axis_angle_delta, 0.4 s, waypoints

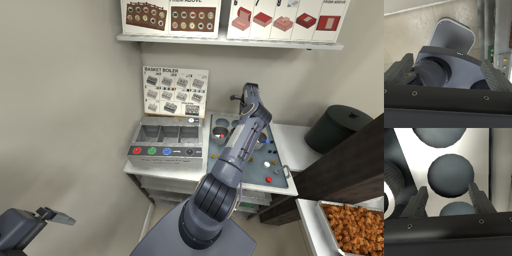R 254 -798 100, 0 1 -100, 48 -88 0, 66. L 251 155 381, 0 0 -100, 34 -94 0, 110. Base. Head -47 48. Camera 25 -60 765, 46 -49 -75, -73 -68 0

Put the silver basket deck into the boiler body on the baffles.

right position: -0.4 -0.7 -3.6; rotation: -0.06 0.03 1.00 5.9
left position: 0.0 0.0 0.0
base: 0.0 0.0 0.0
